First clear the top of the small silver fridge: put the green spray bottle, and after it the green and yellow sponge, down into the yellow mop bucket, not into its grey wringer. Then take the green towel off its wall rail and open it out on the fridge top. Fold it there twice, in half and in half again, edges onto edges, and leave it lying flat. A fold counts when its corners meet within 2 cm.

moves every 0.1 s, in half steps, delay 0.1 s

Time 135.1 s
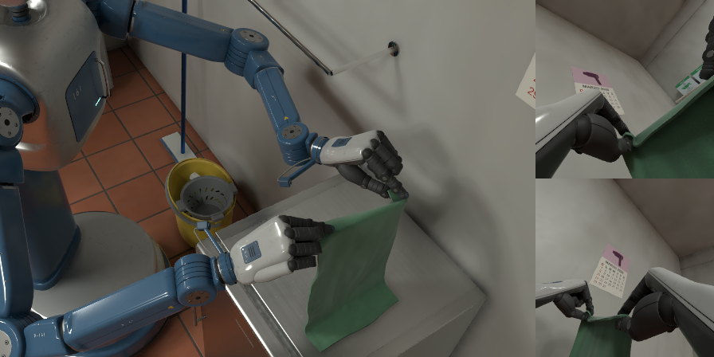C548 R536738425590528533534407485000t520553677i524572678m509564589r486561579l469559572e374794392 L578738452574536444468593518000t518446677i524427678m509436589r485439579l469441572e493755598

R462566560504500509500 L471568565503538518500
R462568560503500510500 L470570564504538519500
R463568559503500510500 L470568564502538520500
R463566559503502510500e474564573 L470568564502538520500
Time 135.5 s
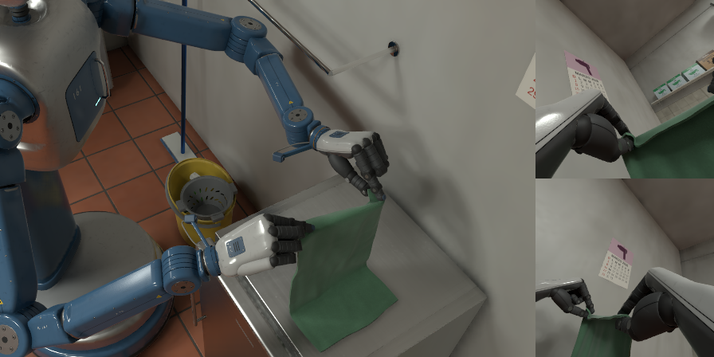C548 R529753436588533533540410482000t520553677i524572678m509564589r486561579l469559572e368813407 L571753464553545428462588528000t518446677i524427678m509436589r485439579l469441572e492760620

R465568560503502510500e471560575 L470572564501538519500
R465570560503500510500e468554572 L470572564503536518500
R463572559504500509500e464546566 L470576561503532518500
R465572557504500509500e461542565 L469572559502528516500
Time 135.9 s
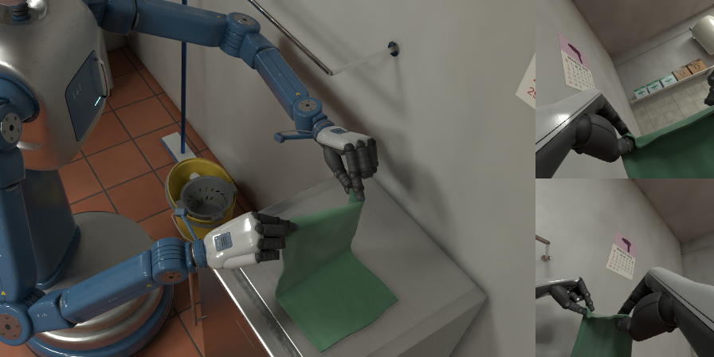C548 R521768448586538533546413480000t520553677i524572678m509564589r486561579l469559572e361826423 L564767476529552419460583539000t518446677i524427678m509436589r485439579l469441572e488767635

R465572557504500512500e461536565 L467576556503524515500
R465572555504500512500e461532565 L467576556504520512500
R465574555504502512500e458530565 L467578553505516511500
R467576553503502510500e457526563 L467580553507512510500
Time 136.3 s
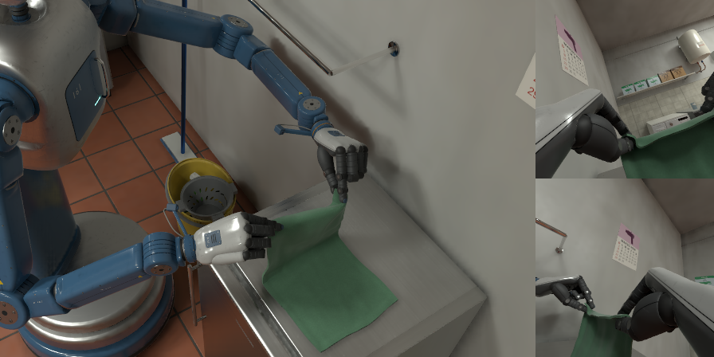C548 R514784459584543533552418476000t520553677i524572678m509564589r486561579l469559572e352834438 L557783487512555418459578547000t518446677i524427678m509436589r485439579l469441572e482775644

R467576553503500510500e457522563 L466578552507510510500
R466576552505500511500e455518564 L466578552507510507500
R466578552505502511500e455514564 L465580550507510507500
R467576551504502512500e456510562 L465578550506508508500
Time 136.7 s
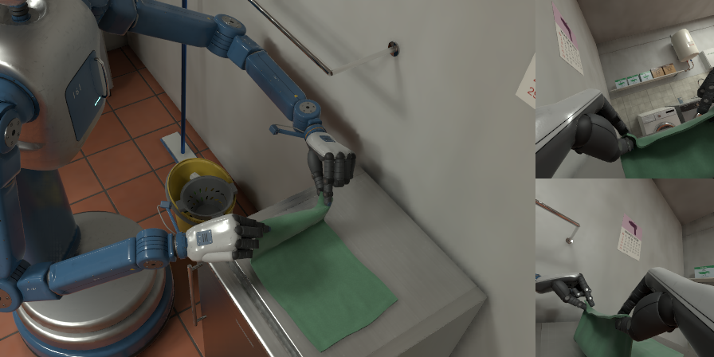C548 R508800470581548534557422473000t520553677i524572678m509564589r486561579l469559572e342840452 L551800498504560420458574553000t518446677i524427678m509436589r485439579l469441572e476780652

R469572549504500512500e461508558 L466574549506508508500
R471564545504500509500e465506550 L471566545507506507500
R475552538503500508500e469504539 L475552538505506504500
R478540531e475500528 L478538531502504503500
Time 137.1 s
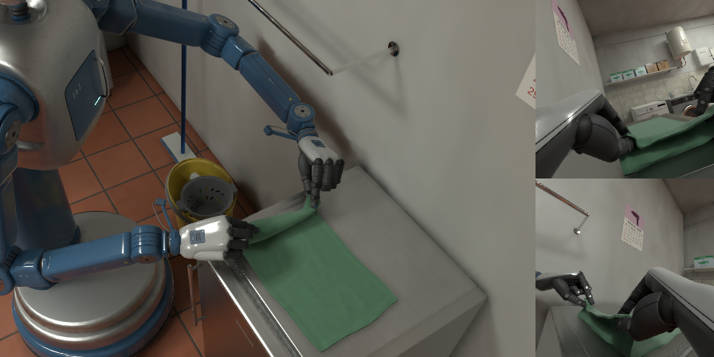C548 R501815480578552534562427470000t520553678i524572678m509564589r486561579l469559572e332841465 L544815507498563422457570558000t518446677i524427678m509436589r485439579l469441572e470785658

R482528526e480498520 L479530525
R483524524e483498517 L482524523
R487516517e488500511 L486518518
R493506507500500500500e498502504
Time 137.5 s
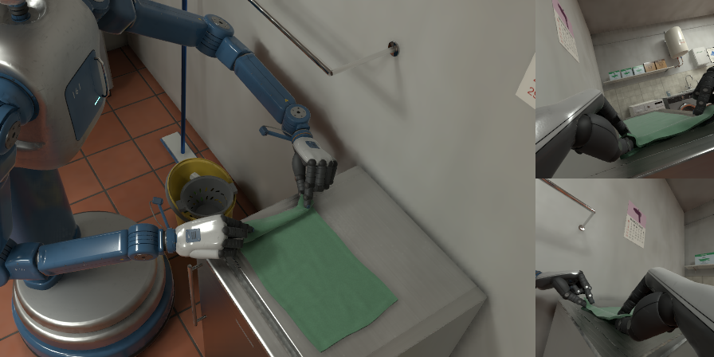C548 R498821485577553534563428470000t520553678i524572678m509564589r486561579l469559572e326841470 L541821513496563422457569558000t518445677i524427678m509436589r485439579l469441572e465788662

Re503502498
hold
R497498500
hold
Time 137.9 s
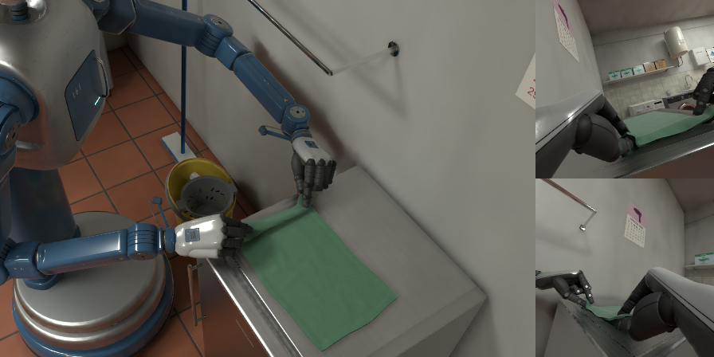C548 R498821486578553534563428470000t520553678i524572678m509564589r486561579l469559572e325841471 L540821513496563423457569558000t518445677i524427678m509436589r485439579l469441572e465788663

R497498500
R499500496
hold
hold
hold
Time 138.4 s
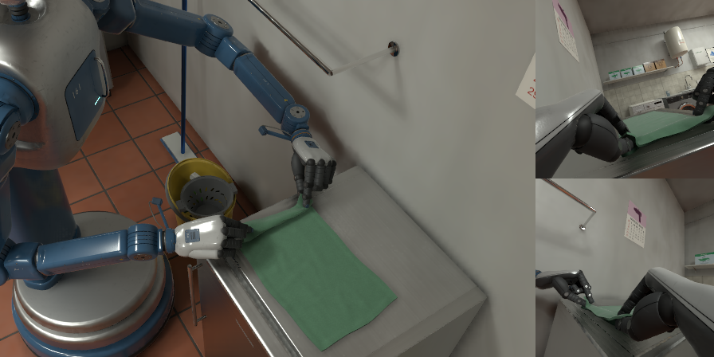C548 R498822485577553534563428470000t520553678i524572678m509564589r486561579l469559572e325841470 L540821513496563423457569558000t518445677i524427678m509436589r485439579l469441572e465788663

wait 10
R497500500
hold
R497502500 L497500500
R499502498
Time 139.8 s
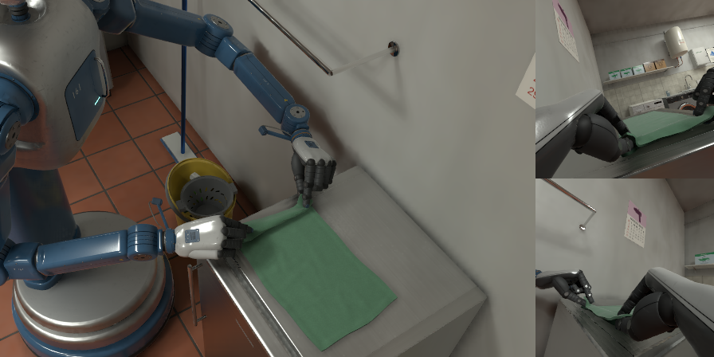C548 R498822485577553534563428470000t520553678i524572678m509564589r486561579l469559572e325841470 L540821513496563423457569558000t518445677i524427678m509436589r485439579l469441572e465788663

R500504497 L499500496
R505502489 L505500489
R510502480 L510500480
R518502470 L518500470
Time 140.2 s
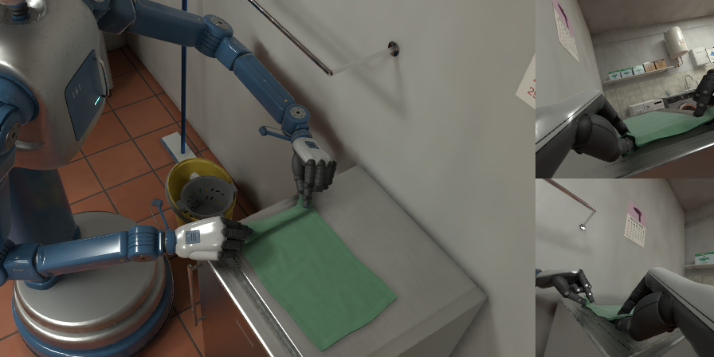C548 R498823485577553534563428470000t520553678i524572678m509564589r486561579l469559572e325841469 L540821513496563423457569558000t518445677i524427678m509436589r485439579l469441572e465788662

R520504466 L520500463
R520502463 L522500462
R519502464 L520500466
R517502468t504531489i505472488 L517500468
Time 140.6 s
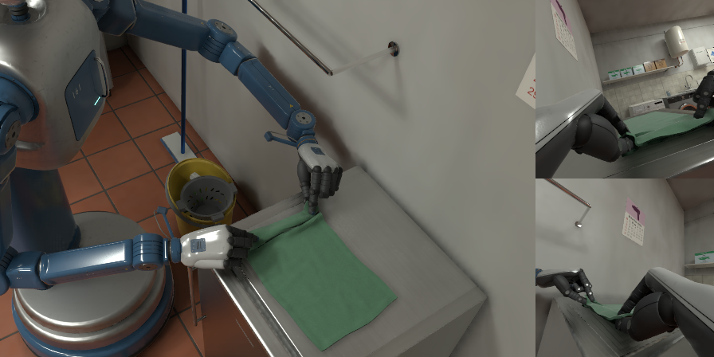C548 R502824478577553534563428470000t520553678i524572678m509564589r486561579l469559572e329840462 L545821506496563423457569558000t518445677i524427678m509436589r485439579l469441572e469789656

R514502475t503523492i503480492m500500499 L515500472
R510502480 L509500479
R506502488t503526491i504477491 L506502488
Rt504528490i505474489
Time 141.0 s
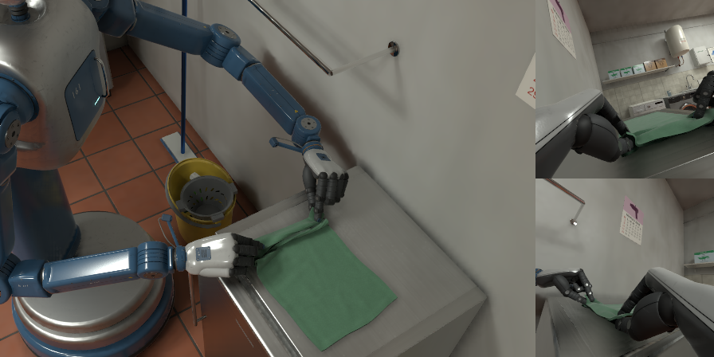C548 R506824473577553535563428470000t520553677i523573678m509564588r486561579l469559572e332840456 L548821501496563423457569559000t518445677i524427678m509436589r485439579l469441572e472789650

Rt504531489i505472488m500500501 L499500498
Rt503532488i504471487
Rt504532488
hold
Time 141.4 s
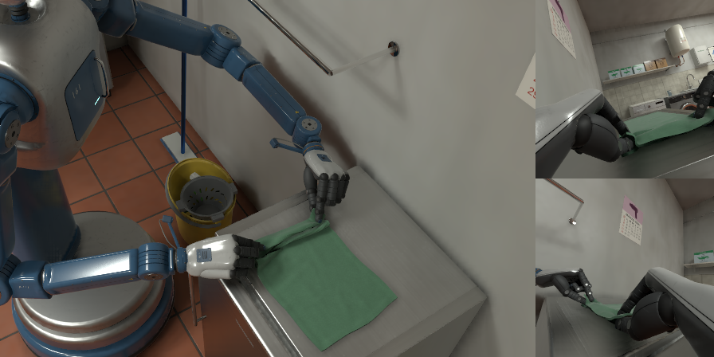C548 R506824472578553534562428470000t520553678i524572678m509564589r486561579l469559572e333840456 L548821500496563423457569559000t518445677i524427678m509436589r485439579l469441572e472789649

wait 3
R497498502 L497498500
R492486513 L490490510
R483474527 L482480523
R474462543500498500500t504525491i504477491m500500499 L471472538502498499500
R469462549499494498500t503518494i503484494r500501499l500500499 L465468547500496497500
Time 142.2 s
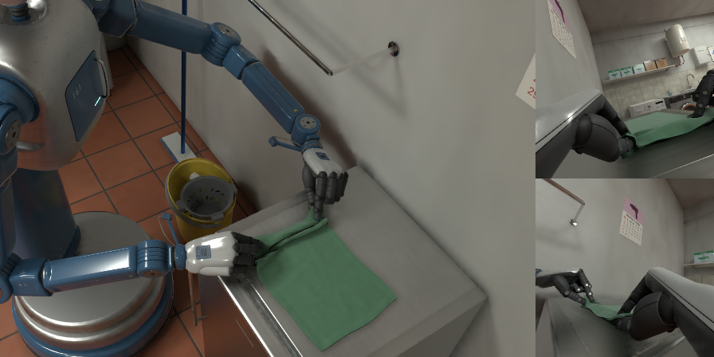C548 R505822474577553534563428470000t520553678i524572678m509564589r486561579l469559572e332840459 L547820502496563423457569559000t518445677i524427678m509436589r485439579l469441572e471788652

R467472553500486497500t503517495i503485495 L460478554500494497500
R466490552502480496500t503520494i503484494l501500500 L458492558500492497500
R466502549504476495500t502523493i502482493 L458502558502490496500
R468508545504476495500t503526491i503479491m500500501r499500500 L458506555502488496500
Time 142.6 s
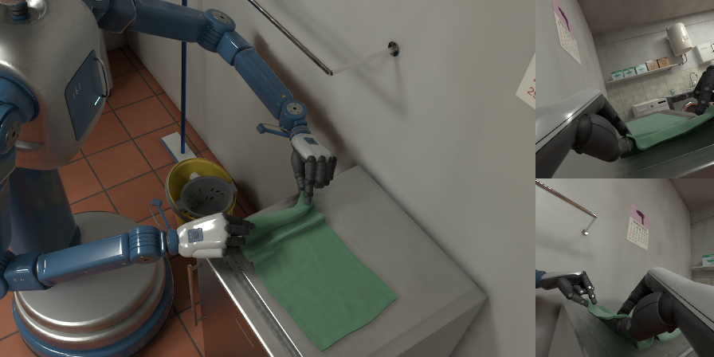C548 R498816485575552540564427475000t521552678i525572678m509564588r486562579l468560571e328839458 L540816513501564423455569557000t518445677i524427678m509436589r485439579l469441572e466784666

R473512537503482498500t503529490i504476490 L466508545500492497500
R478514531503488498500t504531489i505474489 L473512534500496500500
R483514527502492499500t504530490i505476490 L480514527
R485516523t503521493i503482493m500500499 L483518524500500500500
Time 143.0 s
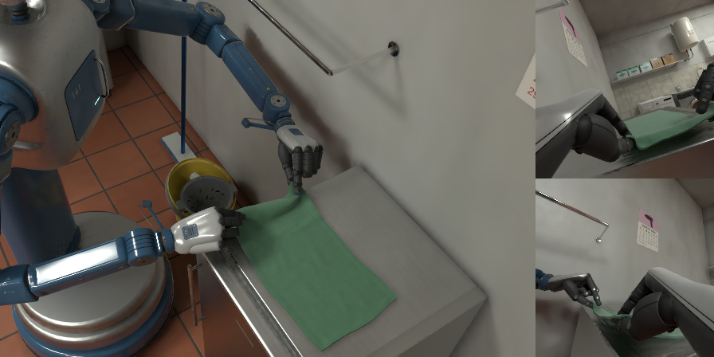C548 R493818494571550550565426481000t520553678i524572678m509564589r485561579l469560572e325834444 L533818523508565424453569555000t518445677i524427678m509436589r485439579l469441572e457785677

R484516522t503518495i503485495 L484518522
R484516519 L486514518
R489508513 L491508511
hold
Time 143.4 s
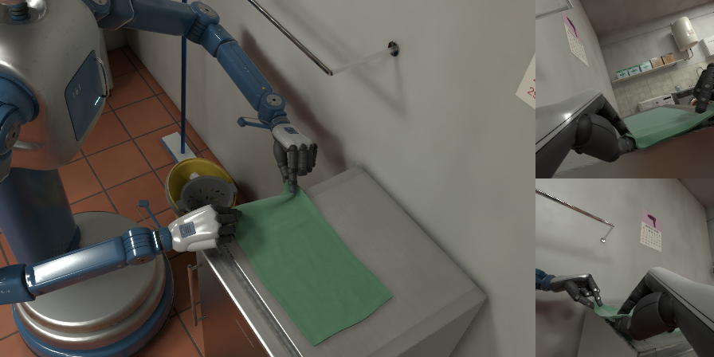C548 R490822499570549551565426482000t520553678i524573679m509564588r485561579l469560572e323834444 L530822527508565424453570555000t518445677i524427678m509436589r485439579l469441572e452788680

Rm500500501
hold
hold
hold
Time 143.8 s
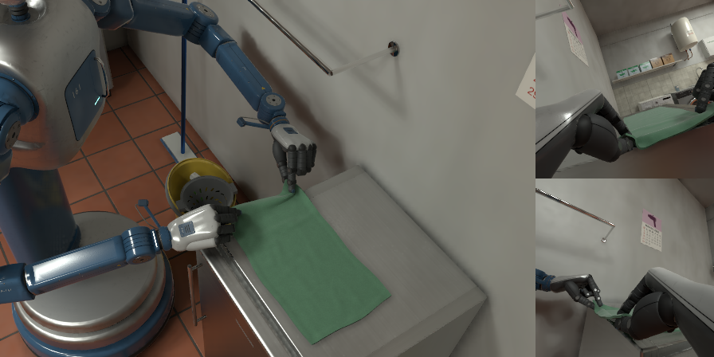C548 R490823499570549551565426483000t521553678i525573679m509564589r485561579l469560572e323834445 L530823528508565424453569555000t518445677i524427678m509436589r485439579l469441572e452788680

R497498500 L498498497
L498500494
hold
hold
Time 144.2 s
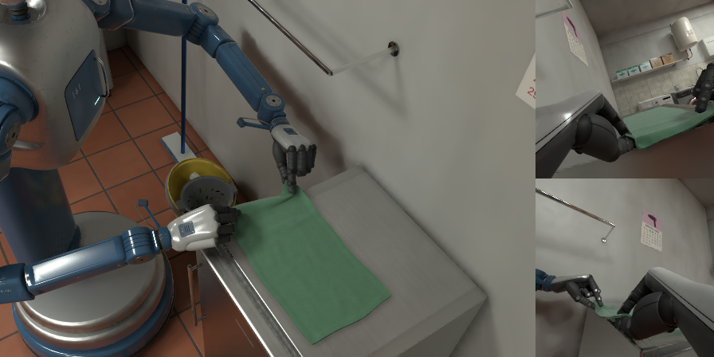C548 R489823499570550551565426483000t521553678i525573679m509564589r485561579l469560572e323834445 L530823527508565424453569555000t518445677i524427678m509436589r485439579l469441572e452788680

hold
hold
hold
hold
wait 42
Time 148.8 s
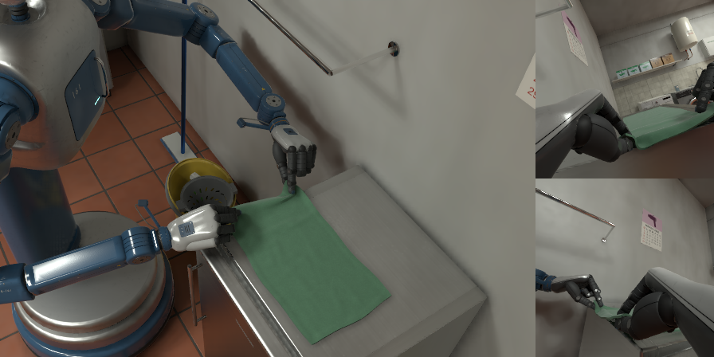C548 R489823499570550551565426483000t521553678i525573679m509564589r485561579l469560572e323834445 L530823527508565424453569555000t517445677i524428678m509436589r485439579l469441572e452788679

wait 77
R497496500t502515495i501487495m500500501r500499501l501499501 L497496500t507474490i504525489m500501501r500500501l501501501
R497494500t501504497i499501499m500498507r500500504l501498505 L497494500t506490495i501507496m500502507r500501502l501501502
R499492498t501491499i497514500m500497511r500499508l502497510 L497492500t505508499i497485501m500501508r500502507l501502506
R499492498t501486500i498513499m500500509r500498508l501498506 L497492500t504514500i496479501m500502512r500503512l501503511
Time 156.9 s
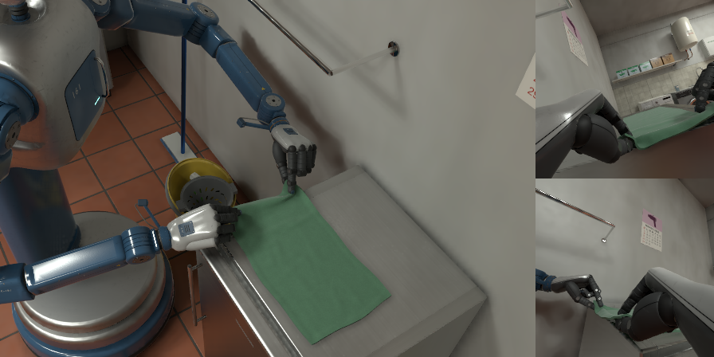C548 R489822499570550551565426483000t520554677i524575679m509563591r485561581l469558573e322834445 L530823527508565424453569555000t517446677i525428678m509437591r486440581l469441573e452788680

R499492498t501485500i498517499m500500504l500499503 L497492500t505516501i497478500m500501510
R497494500t500493500i499510500m500500503r500500503l500500502 L499492498t501509501i499489500r500501506
R497492500m500500503r500500503 L499492498i500497499r500500502
R494492499t500502500i500500501m500500503r500500503l501500502 L497492502t500498500i500502500
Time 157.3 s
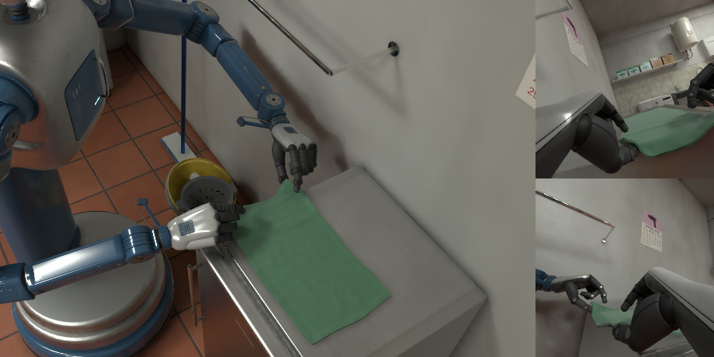C548 R489821499570550551565426483017t521539677i522593678m509562602r486559589l469556581e323834445 L530821527508565424453569555018t522461677i521406678m509439605r486443593l470444584e452787680

R486494498m500500503l501500502 L496494515r500500501
R472496495r500499502l501500502 L495494528t500502500i500498500
R456496494 L494490544t500506500i500494500
R445490493t500499500i499501499 L493484552t500509500i500491500
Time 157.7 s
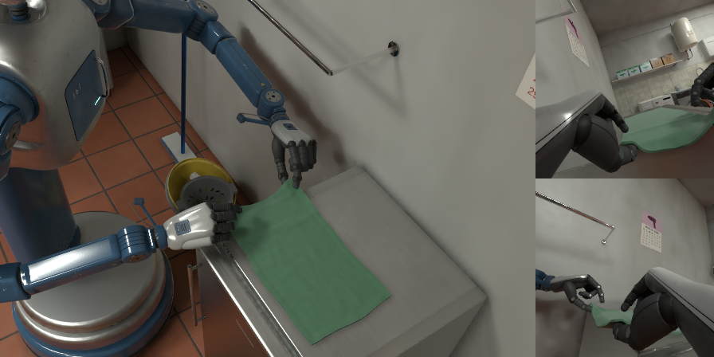C548 R486820499570550551565426483015t521541677i522592679m509562605r486558592l470556584e320833445 L530820531508565424453569555017t521461677i522406678m509439605r486443594l470444584e451786682

R448472493t500495500i499505499r500499501 L495476541t500510500i500490500
R466452490501498502500t500499500i500501500l500499501 L495470521500500500500t500508500i500492500
R512448472502496513500t500497500i500504500 L498464501497496500500
R558456451506496525500t500495500i500505500 L501466492496490498500
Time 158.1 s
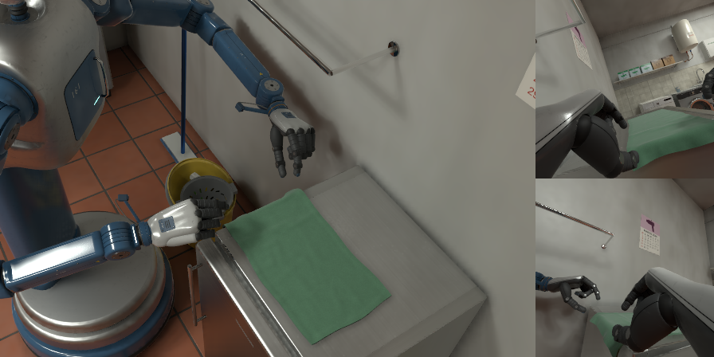C548 R477814497569550552566427483019t521538677i522595678m509562605r486557594l470555585e311829443 L529815538509565424453570554034t521472677i522395678m509439605r486443594l470444584e448782688

R589474438507494534500t500491500i499509500 L505476479492480496500
R598490434507494537500t500489500i499511500e646506439 L509486471490470493500
R598496431505498538500t500489500i500511500e648496445 L507494465489466491500
R597496433505502538500t500492500e644492460 L507496463487462492500
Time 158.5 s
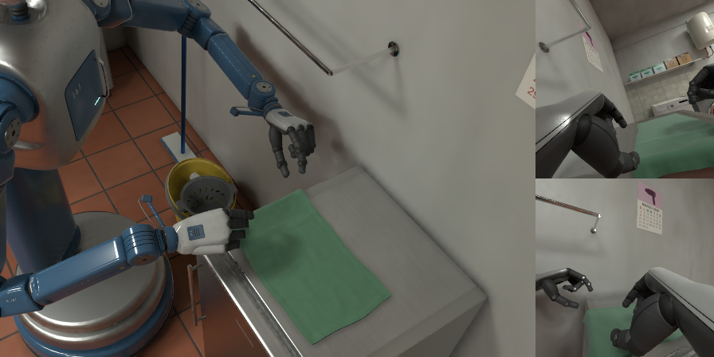C548 R492811487556561557580443482032t521530677i521604678m509562605r486557594l470555585e333832435 L531811535519561423448573545035t521473677i522394678m509439605r486443594l470444584e445787687

R593496440504510536500 L509498461487460492500e450612427
R587498447500518534500 L511500457490460493500e460602420
R577498457498526531500 L515494452498460497500e497566424
R569500462498530528500 L517492448508462504500e535530428
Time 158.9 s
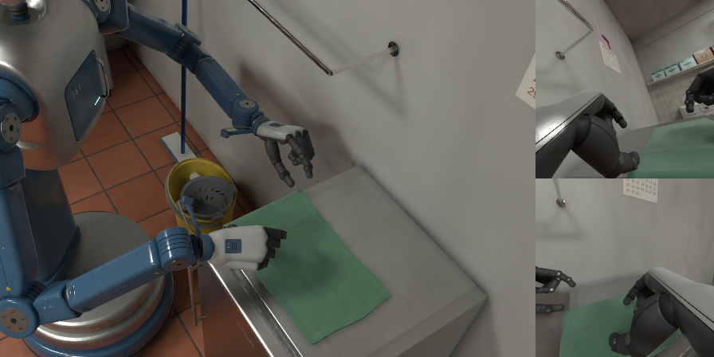C548 R513811473541572556591469474043t521522677i521611678m509562605r486557594l470555585e360830429 L535811526544553428442578523035t521473677i522394678m509439605r486443594l470444584e436807675

R559500469496532525500 L518488450518468512500e571488441
R553500474494534522500 L516490454524474517500e592464446
R546498479492536520500 L515490459530480521500
R544500483492536520500 L514492461532486524500
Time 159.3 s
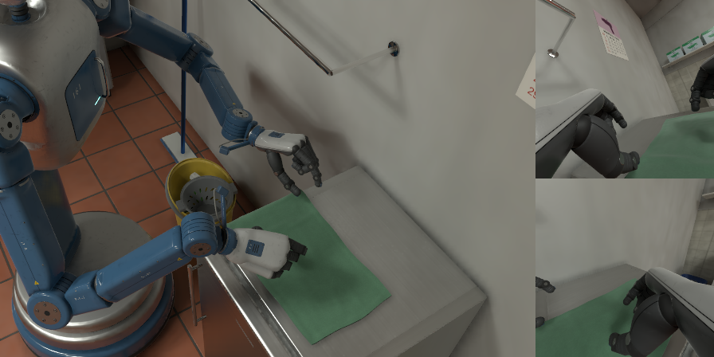C548 R525812466539579547588484454043t521522677i521611678m509562605r486557594l470555585e379830436 L540810517552565445431570518036t521473677i522394678m509439605r486443594l470444584e447807663

R544498486491536519500 L518490460533490525500
R542500487491536519500 L522490459533494525500
R542500487494536519500 L528490457532502527500
R543500484494536519500 L532488459530510528500e582422439
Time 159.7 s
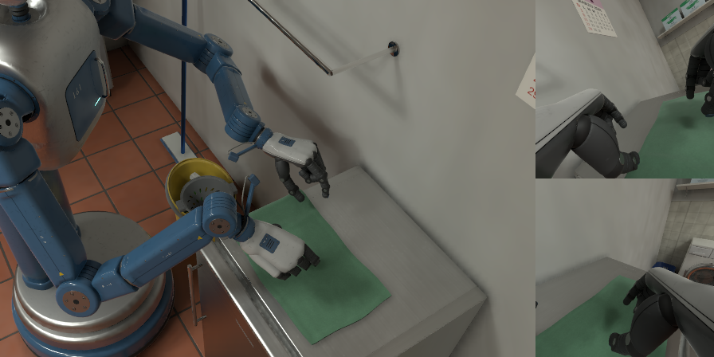C548 R534813462538586535575493434043t521522677i521611678m509562605r486557594l470555585e394829444 L544810510543583465419553527036t521473677i522394678m509439605r486443594l470444584e465798650

R543502484491534519500e582466527 L537488463526518526500
R541504485491532519500e575460508 L541488465522524524500
R532520489493524515500e551464488 L541490465518528524500
R520536493496516508500e525482490 L540490464515530524500
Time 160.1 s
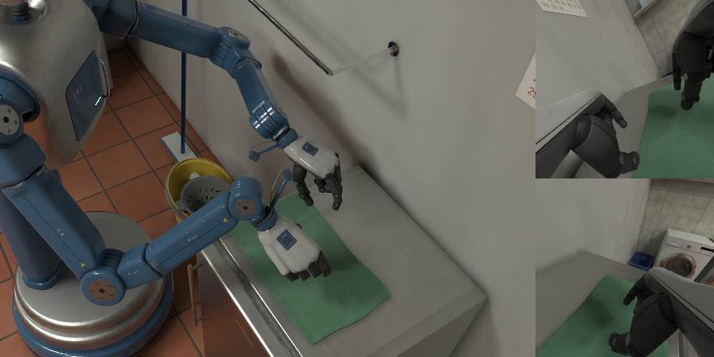C548 R542814457533591523558499419043t521522677i521611678m509562605r486557594l470555585e409823449 L551810503523595477417531546036t521473677i522394678m509439605r486443594l470444584e479783639

R508548497498508504500 L539490462512530523500
R500542500 L540490459511530522500
R498524501 L540490456507532520500
L539492455502534520500
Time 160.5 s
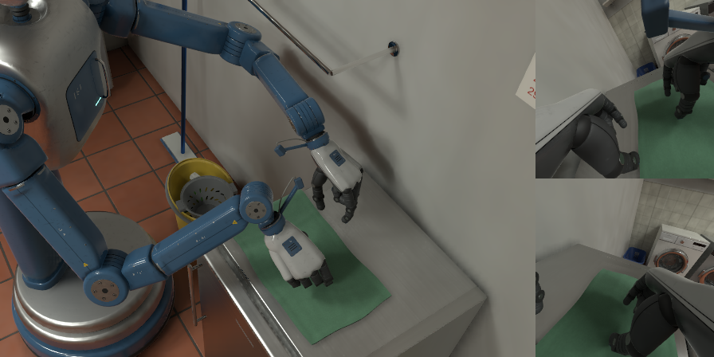C548 R544823457532592521554500416043t521522677i521611678m509562605r486557594l470555585e411822448 L558810495502599485425511565036t521473677i522394678m509439605r486443594l470444584e488769628

L537494456500532520500
R497498502 L534494458497530517500
L526496464498522511500
L517498476497516507500
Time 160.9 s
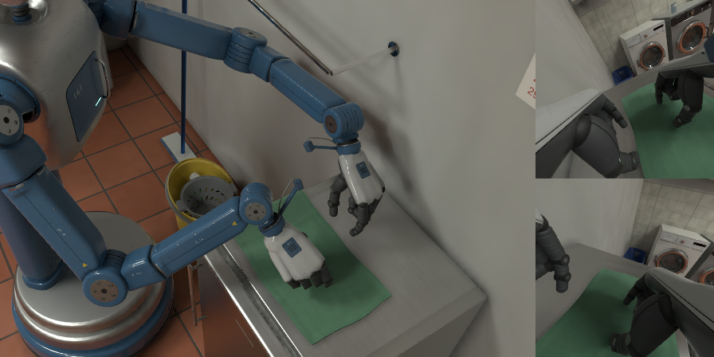C548 R544824457532592521554500416043t521522677i521611678m509562605r486557594l470555585e410822448 L565808486485598488442501581036t521473677i522394678m509439605r486443594l470444584e492762610

L509498489
hold
L500500503499498498500
hold
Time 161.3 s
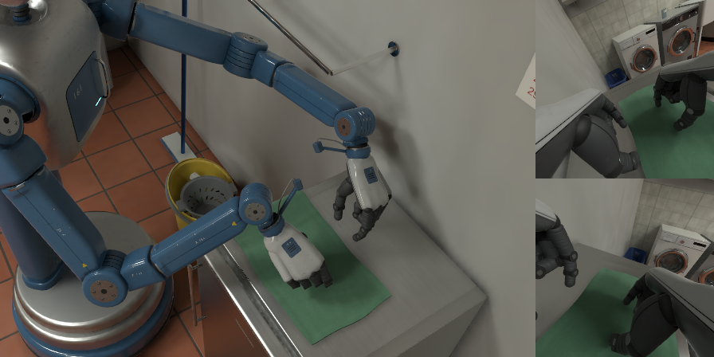C548 R544824457532592521554500416043t521522677i521611678m509562605r486557594l470555585e410823448 L566809483482598488446500584036t521473677i522394678m509439605r486443594l470444584e492760602

L498498501500500500500
hold
hold
hold
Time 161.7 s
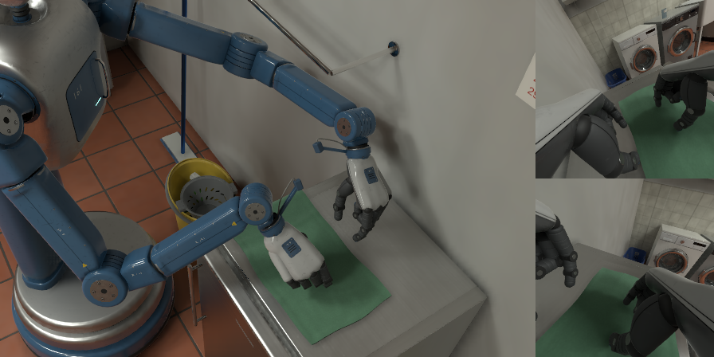C548 R544824457532592521554500416043t521522677i521611678m509562605r486557594l470555585e410823448 L566809483482598488446500584036t521473677i522394678m509439605r486443594l470444584e492760601

hold
R500496503
L496496505
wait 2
L498498501
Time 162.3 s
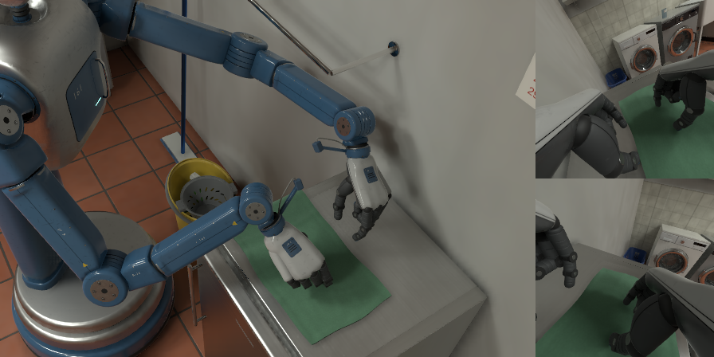C548 R544824457532592521554500416043t521522677i521611678m509562605r486557594l470555585e410822448 L566809484482598488446500584036t521473677i522394678m509439605r486443594l470444584e492760602

hold
R498498501
R498500501
R498502501
R498502501
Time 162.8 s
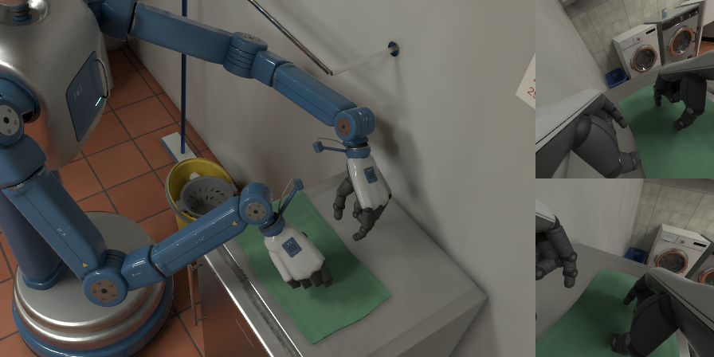C548 R544824457532592521554500416043t521522677i521611678m509562605r486557594l470555585e410822448 L566809484482598488446500584036t521473677i522394678m509439605r486443594l470444584e492760602

R498502501
R498502501
R502504499
R504504492
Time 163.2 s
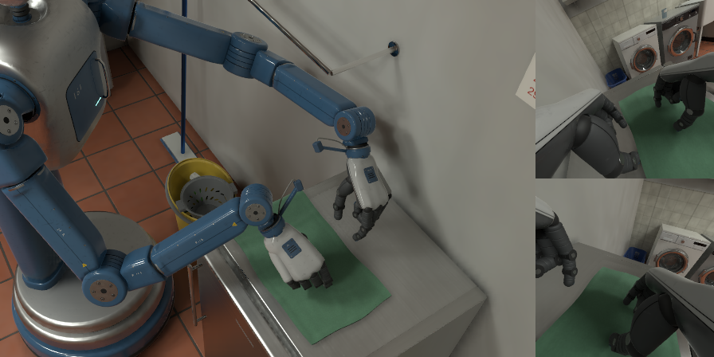C548 R544825457532592521554500416043t521522677i522611678m509562605r486557594l470555585e410823448 L566809484482598488446500584036t521473677i522394678m509439605r486443594l470444584e492760602

R511502485
R515502477
R517502473
R516502471
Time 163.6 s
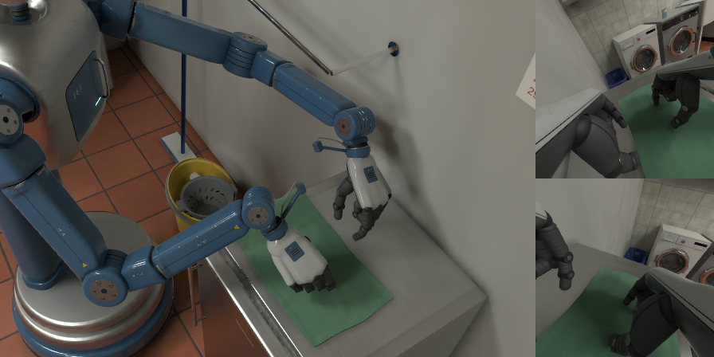C548 R546825454532592521554500416044t522521677i522610678m509562605r486557594l470555585e411822448 L566809484482598488446500584036t521473677i522394678m509439605r486443594l470444584e492760602

R516502471t499502500i499502501
R516502471
R512502476
R508502484
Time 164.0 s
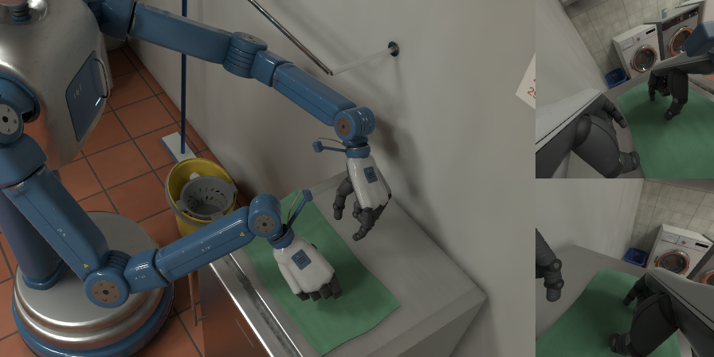C548 R550825448532592521554500416044t521521677i521610678m509562605r486557594l470555585e413820446 L566809484482598488446500584036t521473677i522394678m509439605r486443594l470444584e492760602

R504502492i499503500
Ri500503500
hold
R498504501
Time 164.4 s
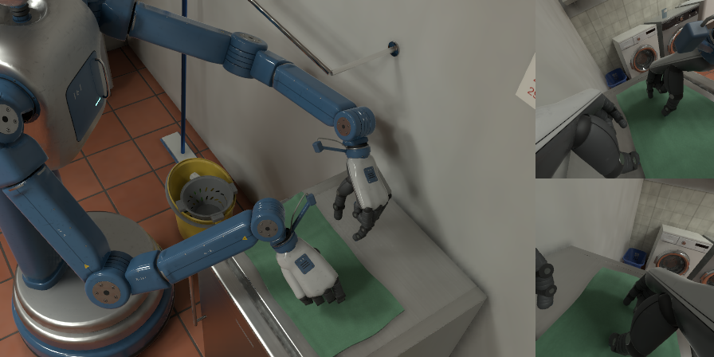C548 R551825446532592521554500416043t521522677i521611679m509562605r486557594l470555585e413819445 L566809484482598488446500584036t521473677i522394678m509439605r486443594l470444584e492760602

hold
R498492501t499502500i499500499
R498470501t499503500
R486450501498500501500t500504500i500496500 L498500497
R460438499t501503500i501495500 L497502490497500502500
